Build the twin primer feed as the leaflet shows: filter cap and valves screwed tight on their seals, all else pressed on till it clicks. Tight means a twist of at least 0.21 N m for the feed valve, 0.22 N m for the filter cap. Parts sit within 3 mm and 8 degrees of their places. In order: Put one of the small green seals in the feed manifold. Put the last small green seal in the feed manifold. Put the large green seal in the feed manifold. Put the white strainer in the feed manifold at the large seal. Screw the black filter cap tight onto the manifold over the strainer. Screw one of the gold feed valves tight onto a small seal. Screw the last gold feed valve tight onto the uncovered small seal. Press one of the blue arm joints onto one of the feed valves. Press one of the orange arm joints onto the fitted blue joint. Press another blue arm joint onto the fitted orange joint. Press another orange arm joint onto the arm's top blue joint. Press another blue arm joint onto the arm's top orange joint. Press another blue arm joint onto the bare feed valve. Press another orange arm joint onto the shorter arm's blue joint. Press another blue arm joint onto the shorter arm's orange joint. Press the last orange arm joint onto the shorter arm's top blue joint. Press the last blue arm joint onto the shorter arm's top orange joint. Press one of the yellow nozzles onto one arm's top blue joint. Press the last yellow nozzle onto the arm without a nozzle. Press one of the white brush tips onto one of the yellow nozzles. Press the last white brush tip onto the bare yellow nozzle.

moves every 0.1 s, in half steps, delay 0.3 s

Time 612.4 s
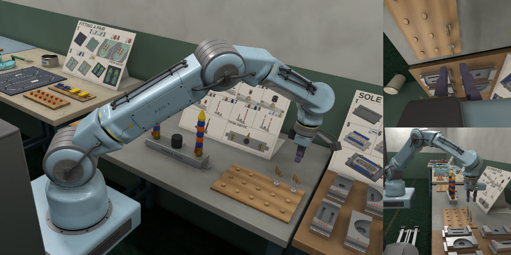C528 R590634450500600500556500583021e518554424

R498516502
hold
R500500500
hold
hold
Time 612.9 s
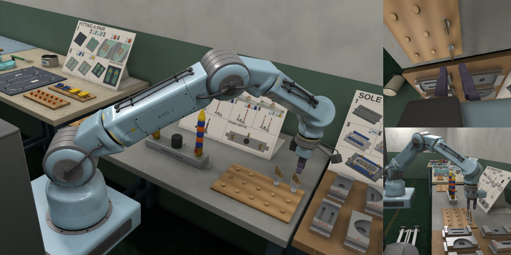C528 R592642449500600500556500583021e521559424

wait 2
R502504502
R502510502
R500516504
R500518504
R500524504
R502530504
R500532502
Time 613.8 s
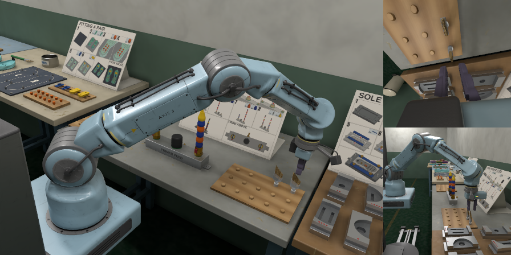C528 R592644450500600500556500583021e522560424

R500530500
R500530498
R500530500
R500526500
R500520500
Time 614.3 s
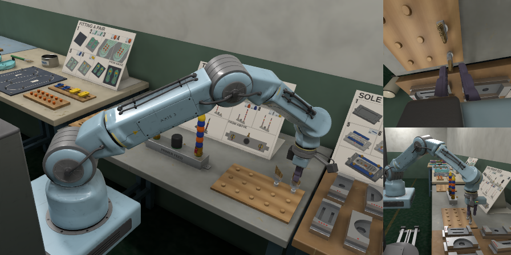C528 R592653450500600500556500583021e524565425

R500518500
R500514500
hold
hold
hold
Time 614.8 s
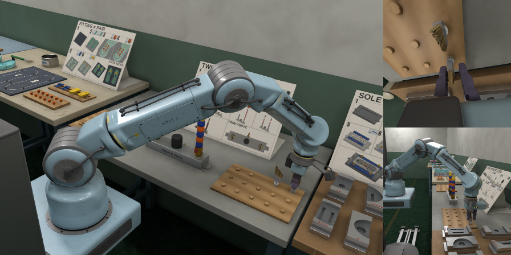C528 R592658450500600500556500583021e525567425

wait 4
R500500502500500500497
R500500504500500500493
R500502504
R500502504
hold
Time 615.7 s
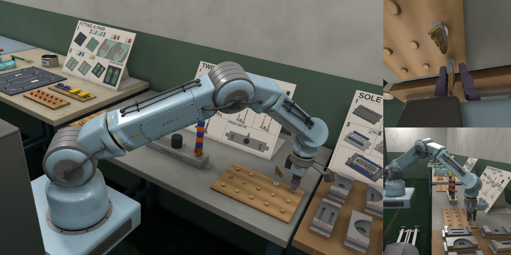C528 R592659451500600500556500583015e526568425

hold
R500500500500500500497
hold
R500500500500500500489
hold
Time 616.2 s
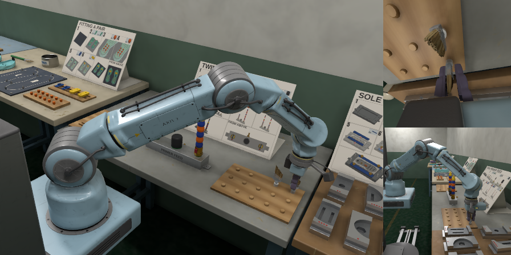C528 R592659451500600500556500583014e526568425

hold
hold
hold
hold
hold
